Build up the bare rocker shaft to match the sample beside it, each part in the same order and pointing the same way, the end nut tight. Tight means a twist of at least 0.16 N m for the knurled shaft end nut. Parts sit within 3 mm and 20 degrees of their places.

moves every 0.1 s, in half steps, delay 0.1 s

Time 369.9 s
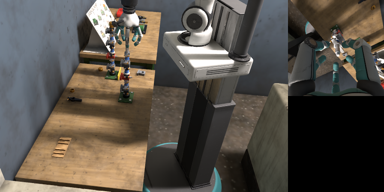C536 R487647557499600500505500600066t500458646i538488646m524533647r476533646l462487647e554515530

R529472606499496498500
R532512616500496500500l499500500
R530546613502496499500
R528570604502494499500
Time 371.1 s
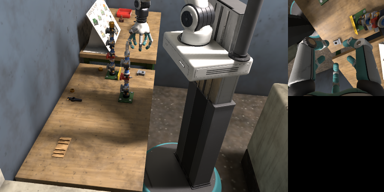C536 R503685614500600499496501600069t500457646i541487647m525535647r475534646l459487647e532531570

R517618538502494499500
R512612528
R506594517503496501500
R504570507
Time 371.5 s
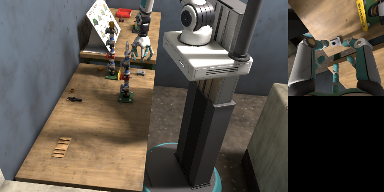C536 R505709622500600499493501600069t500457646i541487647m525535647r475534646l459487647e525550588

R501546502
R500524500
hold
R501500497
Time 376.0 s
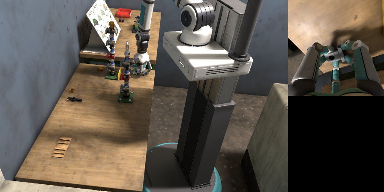C536 R505734622500600500492500600036t500477646i532490646m520526646r487518646l467489646e519573600

Rm491489495
hold
Rm490490495
Ri486502495
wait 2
R502486499t500509496i488501496m490492496r507488493l515504494
R502470499t500507496i489501496m491494496r506489494l513504495
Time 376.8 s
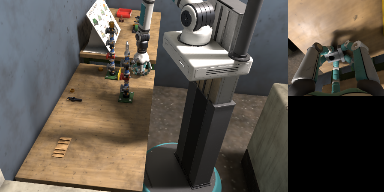C536 R505734622500600500492500600035t500477646i531491646m520525646r487518646l467490646e519573600

R499446498t500507497i490500497m492495497r506490495l512504496
R495424494t500506497i491500497r505491495
R486404489500498500500i492499497m493496497l511504496
R475390486500496500500r505492495
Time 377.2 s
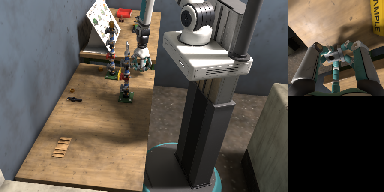C536 R505723622500600500492500600035t500477646i531491646m519525646r487518646l467489647e521563596

R467386479500496500500i492499498
R461388473499496498500t500506498i493499498m494497498r505492496l510504496
R459392467499496498500
R454396463500496500500
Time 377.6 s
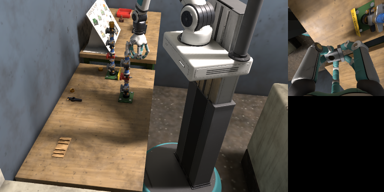C536 R498699618500600500489500599036t500477646i531491646m519526646r487518646l467489647e523544582

R452400455498496501500i493498498
R451402448498494501500
R450406442m494498498
R451410435499496498500
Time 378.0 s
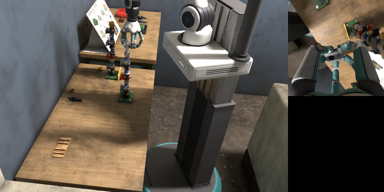C536 R488677608500600500485499599036t500477646i531491646m519526646r487518646l467489646e527530565

R455414429497496499500
R458416422498496501500
R468420415498496501500
R481426404498494501500
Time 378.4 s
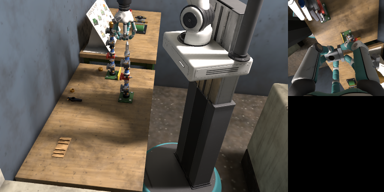C536 R477658593500600500482500598036t500477646i531491646m520526646r487518646l467489646e533522549

R490436397498494501500
R500448394
R515466401497496499500
R527482412
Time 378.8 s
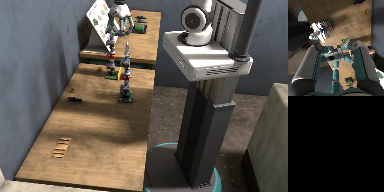C536 R475644571500600501479499598036t500477646i531490646m520526646r487518646l467489646e545516536

R531500437498498501500
R528510463498498501500
R520512486
R510508497
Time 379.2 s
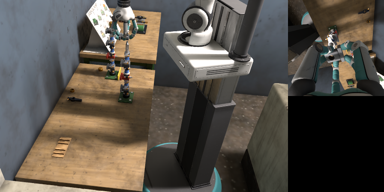C536 R481643557499600500477499597036t500477646i531490646m520526646r487518646l467489646e554515530

Rt500506497i494498499m493499499l510503497
hold
hold
hold
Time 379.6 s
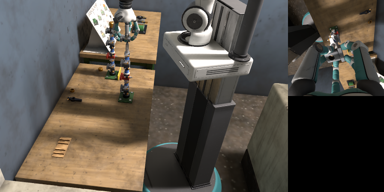C536 R482644556500600500477500597036t500477646i531490646m519526646r486518646l467489647e555515530

hold
R499498503
hold
R501500502
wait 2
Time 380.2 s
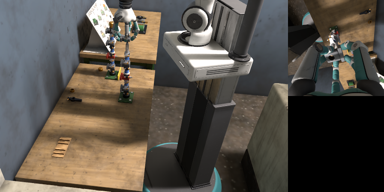C536 R482644557500600500477500597036t500477646i531491646m519526646r486518646l467489647e554515530

R501506502
R501512502500498500500t500505498m495499499r504493497l509503497
R501516502i495497499
R501518502t500504498r503493497
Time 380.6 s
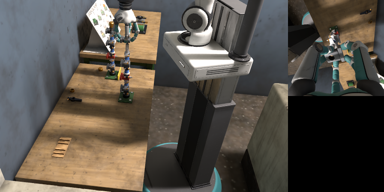C536 R482646557500600500476500597036t500477646i531490646m519526646r486518646l467489647e553515531

R503520501i496497499
R503520501m496499499
R501524502m496500499r504493496l508503497
R503532501r503494497
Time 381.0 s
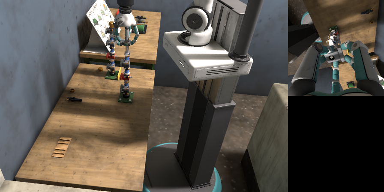C536 R482651557500600500476500597036t500477646i531490647m520526646r486518646l467489647e550515532

R503534501
R503532501
R503526501
R503518501t500503499i497498499m496499499r502495498l506502498
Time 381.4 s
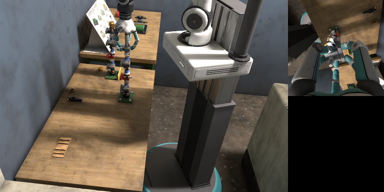C536 R482658557500600500476500597037t500477646i532490647m520527646r487518646l467489646e543517534

Rt500501500i499499500m499500500r501498500l502501500
Rt500499500i501500500m500501500r500501500l499500500
Rm500501500
R502500499t500499500i501499500m500501500r499501500
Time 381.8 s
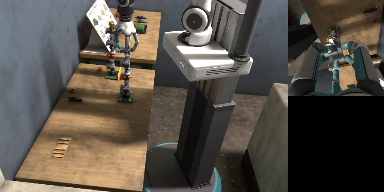C536 R482660557500600500476500597039t500475647i533490647m521527647r486520647l466489647e541517535

Rt500499500i501499500m500501500l499500500
Rt500497500i503498500m501503500r498502500l497499500
Rt500491500i506497500m504507500r494507500l494498500
Rt500487500i508497500m505508500r491511500l491497500
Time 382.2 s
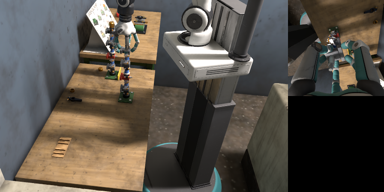C536 R482660557500600500476500597043t500473646i535489647m522529647r485521647l464488647e541517535

Rt500487500i509497500m506508500r491512500l491497500
R500494500i505498500m503505500l494498500
R500484500i502499500m501502500l498499500
R498468501i499500500m499499500l501500500
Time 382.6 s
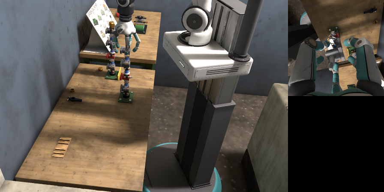C536 R482659557500600500476500597069t500459647i544486647m527538647r476533647l455486647e542517535

R499454503i498501500m499498500
R492438502i497501500m498498500l503501500
R477422498500498500500m498498500l503501500
R446434491499494498500t500503500i497501500m498497500r503497500l503501500
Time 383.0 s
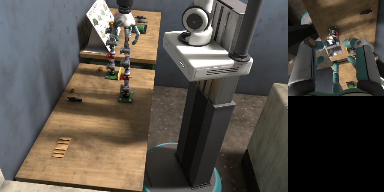C536 R481648557499600500475500597069t500458647i541487647m526536647r475534647l457486647e549515532

R410466487499488498500t500505500i495502500m497496500r503495500l505502500
R389506485500486500500i495502500m497496500r503496500l505502500
R385542485500484500500i496501500m497496500l505502500
R395566484500484500500t500502500i496501499m498497499r502497499l503501499
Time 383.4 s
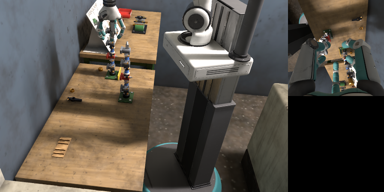C536 R461643554500600500467500594059t500463646i537488647m523532647r478530647l462488647e542517533

R408578486500484500500t500507498i490503497m495492497r506491497l509503497
R417584491499486503500t500499500i499500500m500499500r500500499l502500500
R422590492499484503500t500498501i502499501m501501501r498502501
R426596491499484503500
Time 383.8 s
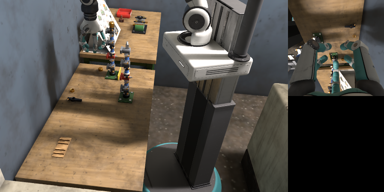C536 R440660551501600500456501590051t500465646i531490646m520527646r481526645l467489646e516527537

R431600488499484503500r499502501
R437604487501484502500
R438606489502484504500
R441608490499484503500
